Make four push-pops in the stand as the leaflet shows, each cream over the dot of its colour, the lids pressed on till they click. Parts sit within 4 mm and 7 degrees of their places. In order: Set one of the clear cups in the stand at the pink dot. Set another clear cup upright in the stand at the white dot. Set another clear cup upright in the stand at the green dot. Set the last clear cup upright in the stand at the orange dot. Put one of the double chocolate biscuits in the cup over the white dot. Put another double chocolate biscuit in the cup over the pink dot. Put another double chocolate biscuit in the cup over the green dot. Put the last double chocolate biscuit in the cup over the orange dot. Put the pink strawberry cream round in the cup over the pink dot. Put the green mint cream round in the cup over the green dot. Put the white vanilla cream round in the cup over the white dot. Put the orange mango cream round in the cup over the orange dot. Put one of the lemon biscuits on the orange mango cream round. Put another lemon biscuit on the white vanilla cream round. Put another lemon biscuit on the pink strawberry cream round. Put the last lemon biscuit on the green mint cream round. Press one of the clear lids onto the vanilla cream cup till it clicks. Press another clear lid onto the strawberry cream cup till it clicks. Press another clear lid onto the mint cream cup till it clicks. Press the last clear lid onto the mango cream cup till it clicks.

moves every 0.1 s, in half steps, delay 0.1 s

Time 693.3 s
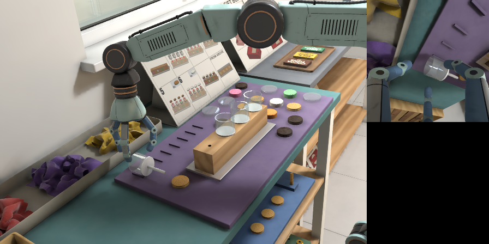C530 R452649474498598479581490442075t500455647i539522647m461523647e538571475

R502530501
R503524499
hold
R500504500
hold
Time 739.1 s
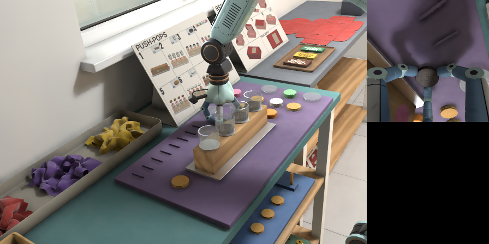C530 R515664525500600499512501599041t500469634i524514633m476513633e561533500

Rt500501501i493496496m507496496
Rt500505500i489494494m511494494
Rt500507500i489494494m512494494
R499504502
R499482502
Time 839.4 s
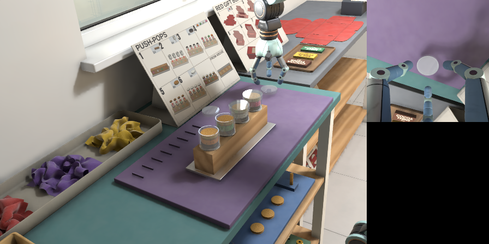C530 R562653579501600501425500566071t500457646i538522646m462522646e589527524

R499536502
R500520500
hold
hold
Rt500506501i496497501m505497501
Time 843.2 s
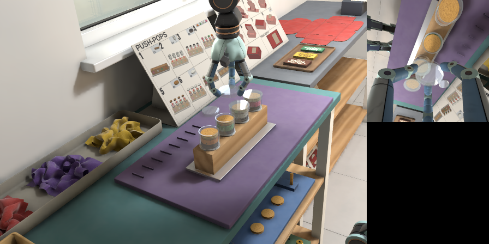C530 R519621493501600501425500566051t500470646i531518646m471518646e582503476

R482536460
R491526482t500524490i465482482m533482482
hold
hold
hold
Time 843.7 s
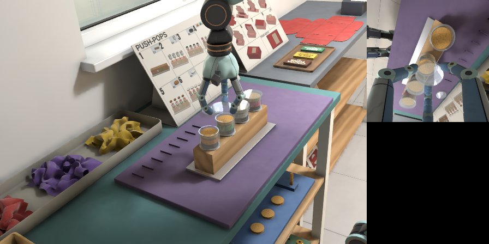C530 R515627485500600500425500566051t500470646i531518646m471518646e578505475

hold
hold
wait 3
R506514506485500501500
R511528510471500505500
R507526509477500505500i465483481m534483482
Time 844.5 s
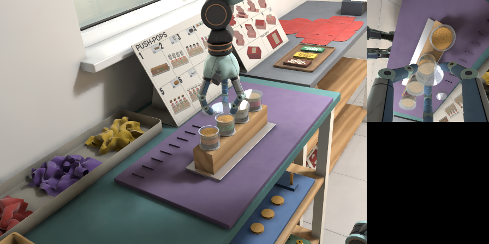C530 R516629485499600492425505566051t500470646i531518646m471518646e577506478

R501518503
R499510491497500501500
R499502485500500500500
R498504487510500497500
R498506493520500496500
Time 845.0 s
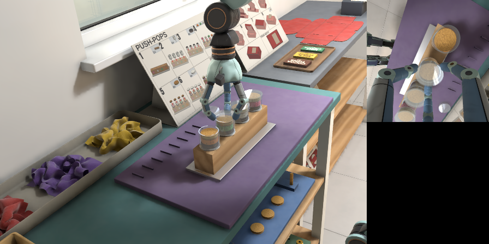C530 R516632484498599486425508565051t500470646i531518646m471518646e576507478

R499508496520500496500
R501506498516500497500
R499504502509500499500
hold
hold
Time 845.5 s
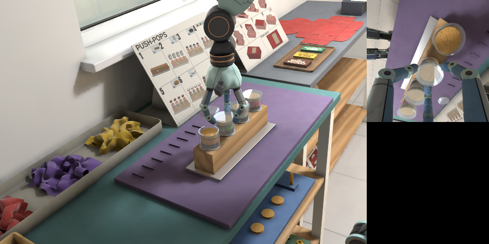C530 R516634484501600500425501566051t500470646i531518646m471518646e574508475

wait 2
R500508500
R499518502
R499516502
R499510502t500525489i468481484m532481483
R500496500
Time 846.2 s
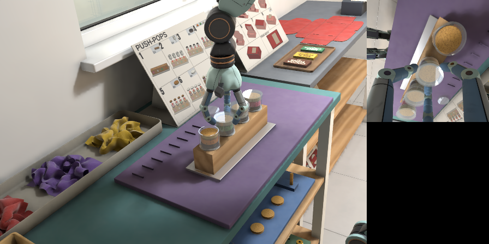C530 R516635484500600500425500566051t500470646i531518645m471518646e574508476

R500482500
R500482500
R500490500
R500498500
hold
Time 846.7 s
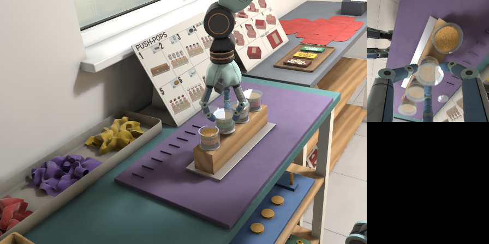C530 R516632485501600500425500566051t500470646i531517646m471517646e576507475

hold
hold
Ri466482483
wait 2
R500510500
R500520500
R500516500
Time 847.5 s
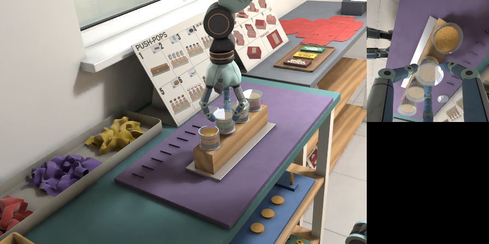C530 R516634485501600500425501566051t500470646i531518646m471517646e574508476

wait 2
Rt500519493i474486489m525485489
Rt500507498i490495498m509495498
Rt500499500i501500500m499500500
Rt500497500i502501500m498501500
Rt500496500i504502500m496502500
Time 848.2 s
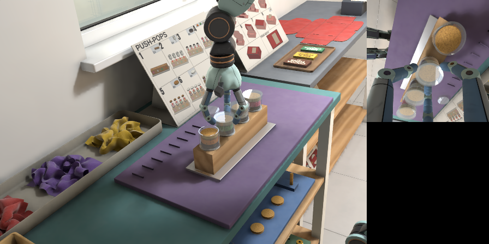C530 R516635485501600500425500566055t500468646i533518646m469518646e574508476

Rt500489500i507505500m492504500
Ri507505500m493504500
Ri502502500m496502500
R499494502
R499468508t500500501
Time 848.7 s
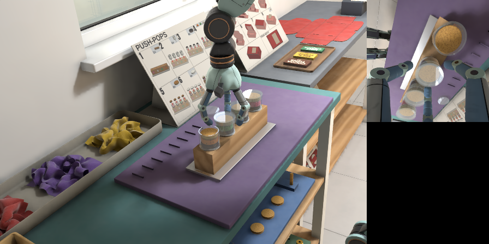C530 R516635485501600500425501566072t500457646i539523646m462522646e574508476

R497444520
R493444551
R488460578
R483482592
R482502593
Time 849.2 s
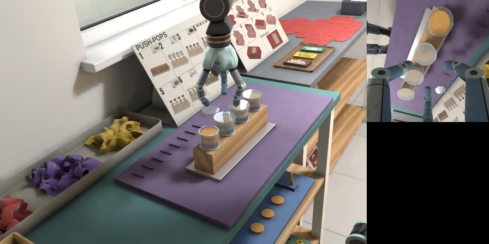C530 R514623498500600499425501566071t500457647i538522646m462522646e578506480

R486520597
R489530592
R489538592
R486544590
R484548583
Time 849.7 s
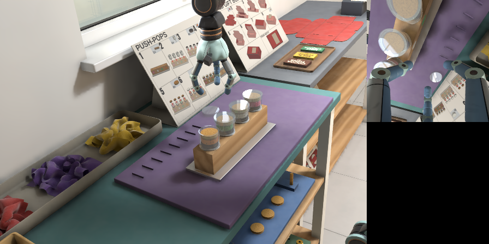C530 R512629521501600499425501566071t500457647i538522646m462522646e573514491

R484554581
R485556575
R488560566
R492558548
R495552532
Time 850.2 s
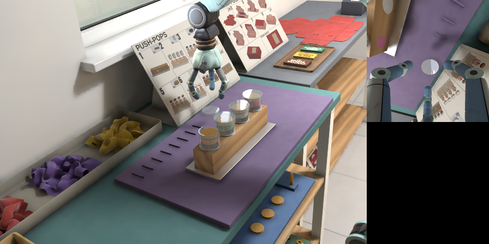C530 R508646544501600499425501566071t500457647i538522646m462522646e564533506

R499530516
hold
hold
hold
hold
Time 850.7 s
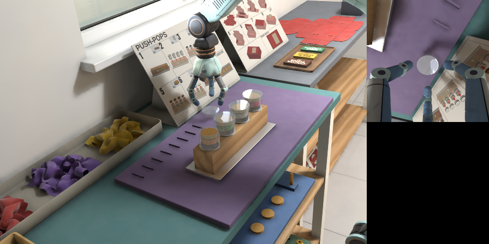C530 R508651547501600500425501566071t500457647i538522646m462522646e563535507

hold
hold
R498524499
R498546499
R500548500502502501500
R500536500
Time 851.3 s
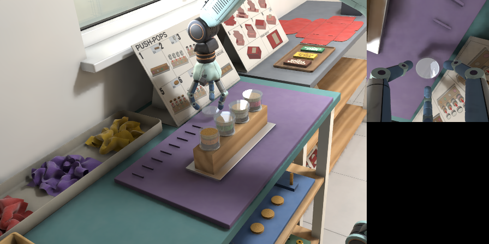C530 R507656547501600500425501566071t500457647i538522646m462522646e562539508

R500522500
R500506500
Ri500500501
hold
Rt500506500i495497501m505497501
Rt500512499i490494500m510494500
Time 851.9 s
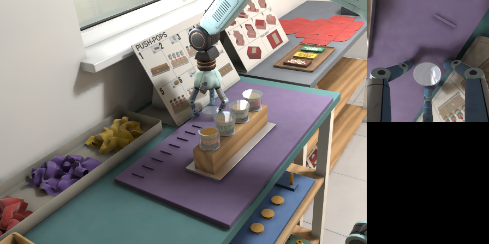C530 R507661547500600501425500566071t500457647i538522647m462522646e561541509

Rt500513500i490494500m510494500
Rt500512500i489494500m511494500
Rt500506500m504498500
Rt500509496i486492495m512493495
R503500499t500519492i473484488m525485488
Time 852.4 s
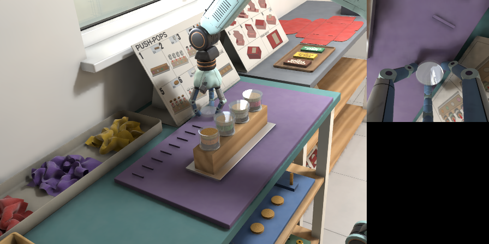C530 R507660547500600500425499566054t500469648i534520648m470518648e561541509

R502480488t500527487i464479480m534480480
R500456470t500526488i466480482
R499440447
R498434427m533482482
R497434416
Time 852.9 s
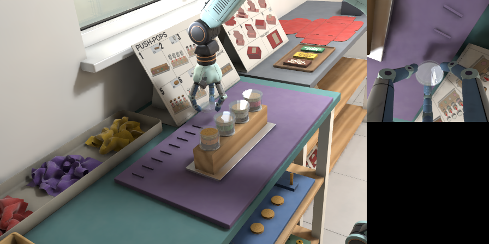C530 R507651539500600501425499566051t500470646i532518646m471516646e564530501

R499440413
R499444413
R497448410
R499450406498498499500
R499452406
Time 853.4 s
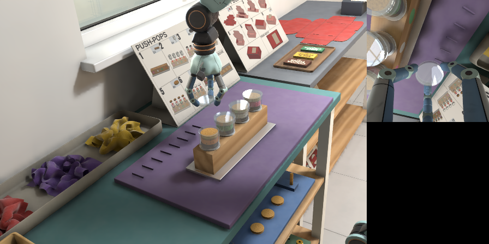C530 R506636517500600501425499566051t500470646i531518646m471516646e568518490

R496456408
R494460407
R495462405
R496466403
R494478403
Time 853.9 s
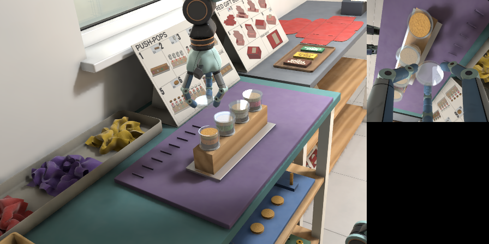C530 R504623488500600501425499566051t500470646i532518646m471516646e574508475

R494494407
R496516431
R497532459
R500524481
R500508494i466481483m534482482
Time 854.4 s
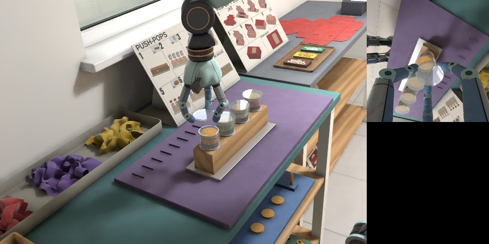C530 R503626469500600501425500566051t500470646i532518646m471516646e571509468

hold
hold
hold
hold
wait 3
R508518507483500500500
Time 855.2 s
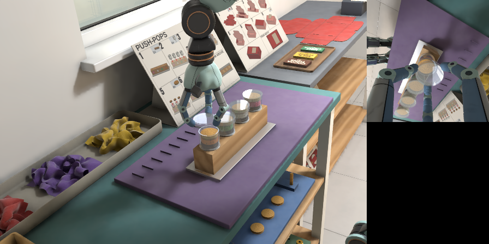C530 R503626469500600500425500566051t500470646i531519646m471516646e571509468

R514532513469500504500
R510530514477500505500i466481483m535483481
R504520506
R499512491497500501500
R497504484500500500500
